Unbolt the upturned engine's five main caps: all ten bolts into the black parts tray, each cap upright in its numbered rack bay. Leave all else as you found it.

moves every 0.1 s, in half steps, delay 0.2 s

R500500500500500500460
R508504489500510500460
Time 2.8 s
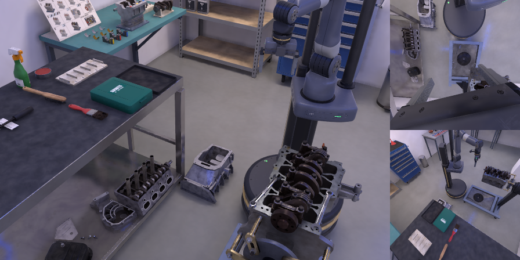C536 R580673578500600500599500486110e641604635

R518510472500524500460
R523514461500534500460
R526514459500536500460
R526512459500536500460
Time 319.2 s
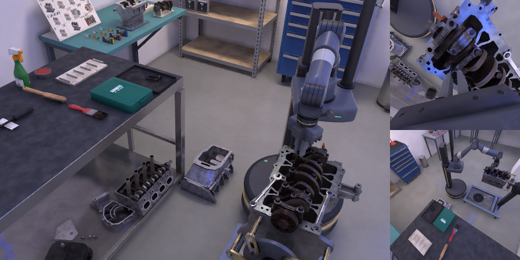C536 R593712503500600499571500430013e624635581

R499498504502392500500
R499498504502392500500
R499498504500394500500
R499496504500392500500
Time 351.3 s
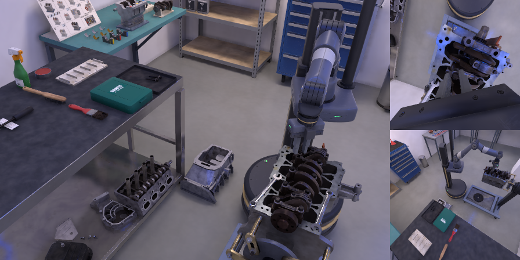C536 R593711504500600500600500499022e624635581

R502496502500606500500
R502498502500608500500
R500498502500606500500
R500498502498608500500
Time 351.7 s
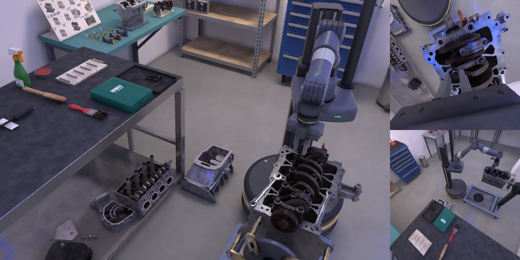C536 R593711504500600500569500427022e624635580

R500498502498608500500
R500498502500608500500
R500500502500606500500
R502498502500608500500
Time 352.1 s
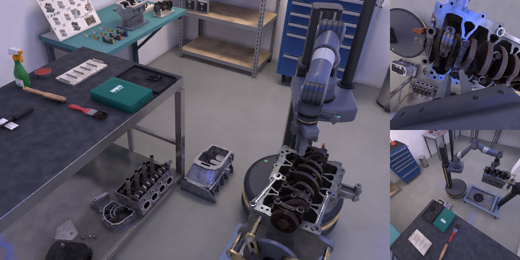C536 R593711504500600500485500401022e624635581

R501498504500606500500
R500498502498610500500
R500498502498602500500
R500498502500564500500
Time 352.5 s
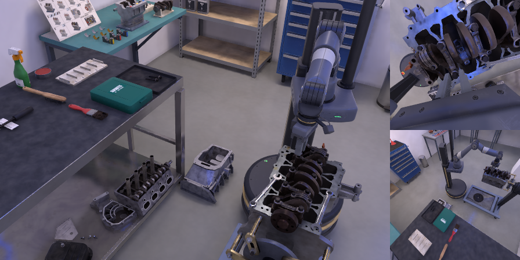C536 R593711504500600499418500442022e624635581

R499500504500522500500
hold
R500498502500500500478
hold
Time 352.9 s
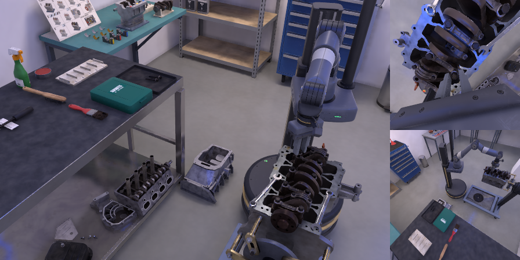C536 R593711504500600499409500458022e624634581

R502498502
hold
hold
hold
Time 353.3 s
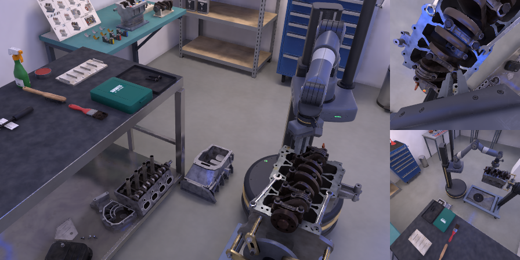C536 R593711504500600500409500458013e624635581

R500498502500454500500
R500498502500410500500
R500498502500396500500
R500496502500392500500
R500496502500392500500
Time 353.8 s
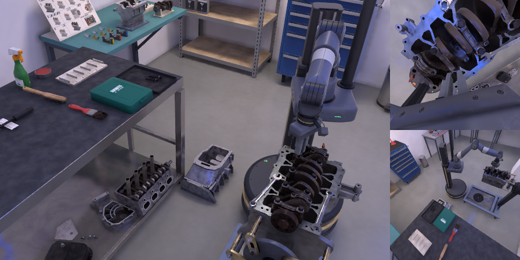C536 R593711504500600500434500424013e624635581

R500496502500392500500
R500496502500392500500
R499496504500392500500
R499496504500392500500
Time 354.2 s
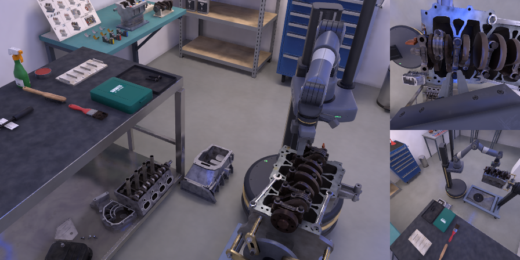C536 R593711504500600500509500400013e624635580

R501496504500392500500
R501496504500394500500
R501496506500394500500
R501496506500392500500
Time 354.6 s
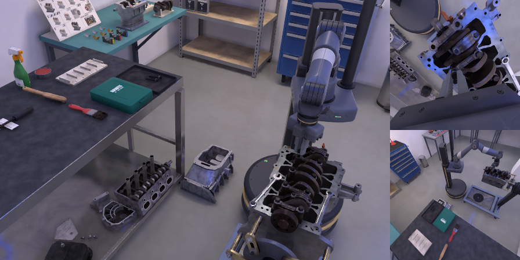C536 R593711503500600500578500438013e625635581

R499496506500392500500
R499496506500394500500
R499496506500392502500
R499496506502392502500
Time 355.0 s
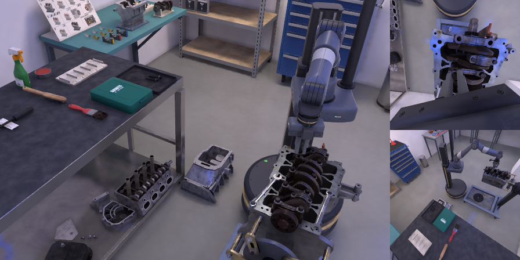C536 R593711503500600499599500513013e624634581

R497494506502394502500
R497494504502394500500
R497494504500392500500
R497496504500394502500
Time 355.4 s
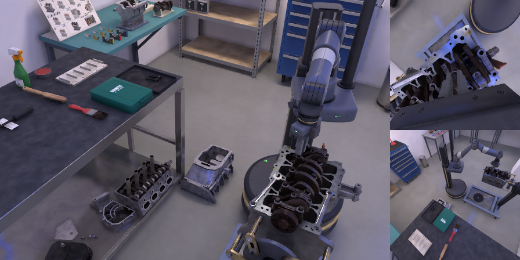C536 R594711504500600500551500586013e624635581

R497496504500392502500
R497496504500390502500
R497496504500390502500
R497496504500392502500
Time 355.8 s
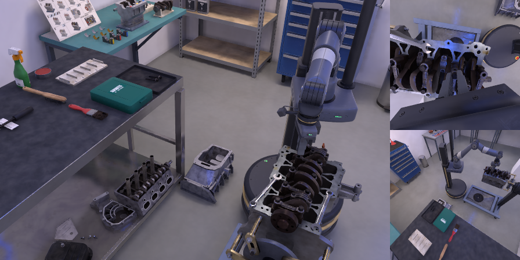C536 R594711504500600500473500596013e624634581

R497496504500400502500
R497496504500438502500
R497496504500478500500
hold
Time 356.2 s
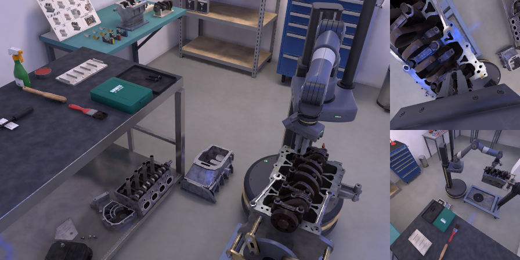C536 R593711504500600500421500561013e625634581

hold
R498496502500502502514
R498496502500502502509
hold
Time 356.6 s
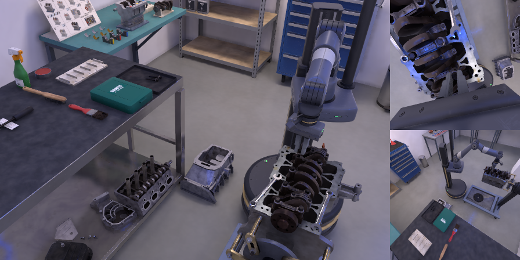C536 R593711504500600500418500557014e625634581

hold
R502500502500508500500
R502498502500544500500
R500498502498582500500
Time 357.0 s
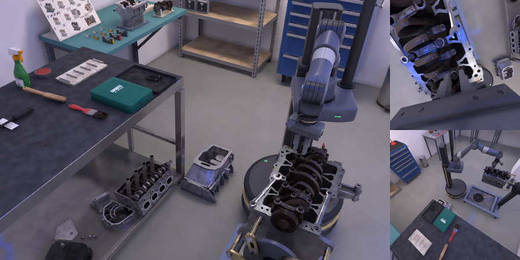C536 R593710504499600500419500558022e625634581

R499498504498600500500
R499498504500606498500
R500498502500606498500
R500500502500606500500
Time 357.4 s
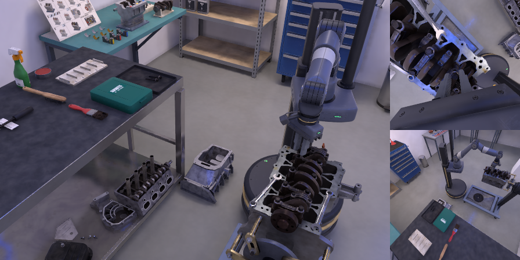C536 R593710504500600500475500597022e625634581

R500498502500604500500
R502498502500606500500
R500498502500604500500
R502498502500604500500
